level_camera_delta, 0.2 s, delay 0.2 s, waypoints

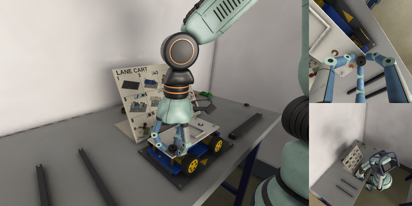R 51 267 349, 0 100 0, -52 0 -85, 31, tips 0 -24 146, 20 12 147, -21 11 146. Base. Camera 360, 0 37 93, 100 0 0

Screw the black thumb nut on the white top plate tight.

R498500500501390500499t500500500i499499500m500500500 B500500500
